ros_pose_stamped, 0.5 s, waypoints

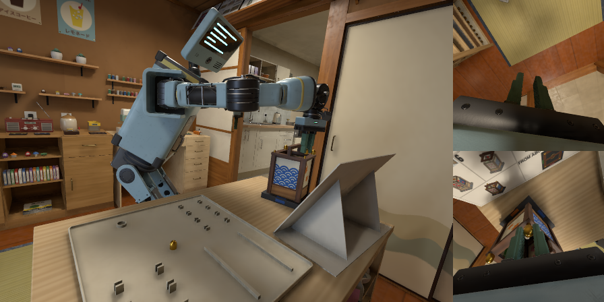R 601 -326 238, 0 0 -100, -92 -38 0, 17. L 380 434 239, 0 0 -100, -1 100 0, 20. Base. Camera 265 -1092 360, 4 98 -19, 100 -2 9
right_pose: {position: {x: 0.6008, y: -0.3258, z: 0.2376}, orientation: {x: 0.831, y: -0.556, z: 0.001, w: 0.002}}
right_gripper: {position: 0.0170}
left_pose: {position: {x: 0.3800, y: 0.4337, z: 0.2393}, orientation: {x: 0.004, y: -1.000, z: -0.001, w: 0.000}}
left_gripper: {position: 0.0199}
base: {forward: 0.0000, left: 0.0000, turn_left: 0.000}

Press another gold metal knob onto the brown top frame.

right_pose: {position: {x: 0.6008, y: -0.3258, z: 0.2236}, orientation: {x: 0.831, y: -0.556, z: 0.000, w: 0.002}}
right_gripper: {position: 0.0000}
left_pose: {position: {x: 0.3792, y: 0.4333, z: 0.2403}, orientation: {x: 0.004, y: -1.000, z: -0.001, w: 0.000}}
base: {forward: 0.0000, left: 0.0001, turn_left: 0.000}
